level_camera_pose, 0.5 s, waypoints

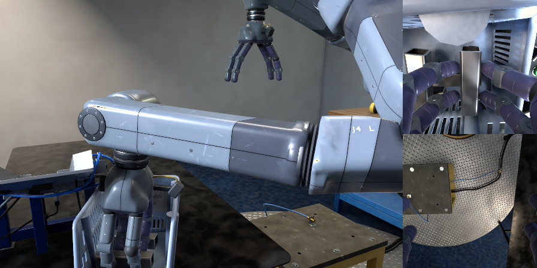R 177 68 1113, 0 100 0, -91 0 -42, 151, tips 22 -87 176, 22 87 176, -22 87 176, -22 -87 176. L -138 358 533, -9 100 0, -6 0 -100, 27, tips 22 23 175, 22 -23 175, -22 -23 175, -22 23 175. Camera 1210, 0 23 97, 100 0 0
R544517528500600500409500458151t500500500i500500500m500500500r500500500 L466590383491600500494500400027t500500500i500500500m500500500r500500500

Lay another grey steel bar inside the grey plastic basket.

L467581384491600500494500400032t500502500i500497501m500497501r500503501
